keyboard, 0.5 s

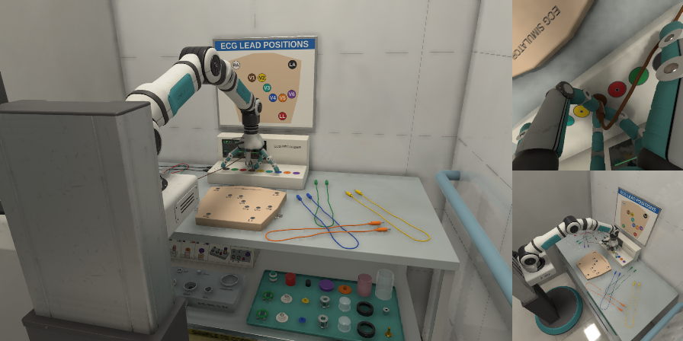R -32 502 1375, -2 100 1, 24 0 97, 15, tips 0 -11 130, 111 -36 129, 7 12 132, -12 17 142, -111 -36 130. Base. Camera 570, -1 35 94, 100 3 0

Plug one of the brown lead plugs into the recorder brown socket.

> f1 l1 x15 thumb 0 -12 8 index 1 0 1 middle 8 10 8 ring 3 -4 -9 little -1 -1 0
